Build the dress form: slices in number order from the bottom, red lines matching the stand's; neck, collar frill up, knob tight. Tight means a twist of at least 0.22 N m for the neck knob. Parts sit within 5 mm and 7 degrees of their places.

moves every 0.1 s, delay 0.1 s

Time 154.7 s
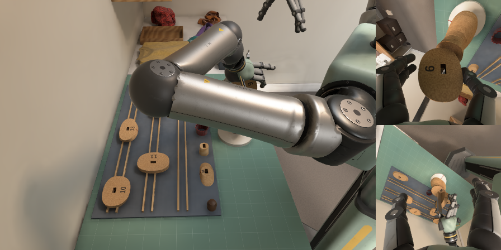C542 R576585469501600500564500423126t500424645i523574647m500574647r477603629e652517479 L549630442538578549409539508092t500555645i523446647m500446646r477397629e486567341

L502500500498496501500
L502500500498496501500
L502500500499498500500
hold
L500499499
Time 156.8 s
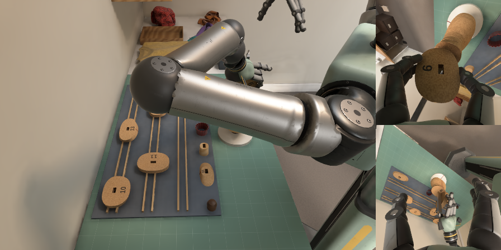C542 R576585469501600500564500423126t500424645i523574647m500574647r477603629e652517479 L549630442535580549408539502075t500547645i523460647m500455646r477404635e486566342

Lr500507504
Lr500507504
Li500511499r500507504
Lr500507504
L500497498r500507504
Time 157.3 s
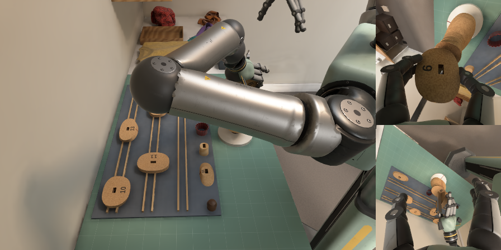C542 R576585469501600500564500423126t500424645i523574647m500574647r477603629e652517479 L549631442535580549408539502074t500547645i523460647m500455646r477414641e486566342

L500495497
L500493496
L500494496
L499496497
hold
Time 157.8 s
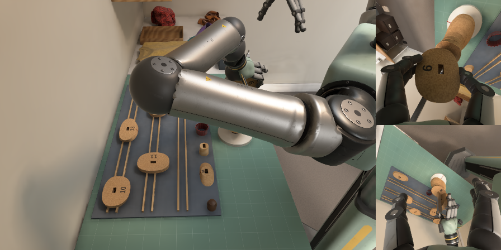C542 R576585469501600500564500423126t500424645i523574647m500574647r477603629e652517479 L548628441535580549408539502074t500547645i523460647m500455646r477420645e486565340

hold
hold
L498498495
L494498489
L486497482499500501500
L478496478497501502500
